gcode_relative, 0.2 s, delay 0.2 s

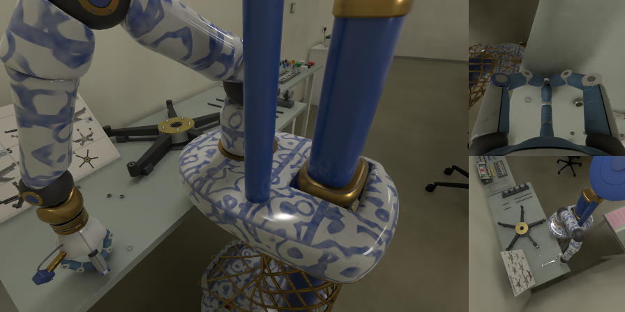R 218 396 789, 0 0 -100, 100 -8 0, 10, tips 0 -13 132, 11 6 132, -11 6 132. Base. Camera -230 452 1296, 49 -66 -56, -82 -58 -3

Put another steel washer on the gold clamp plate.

G91 G1 X16.7 Y-37.4 Z15.0 A0.0 B0.0 C0.0 S0.0
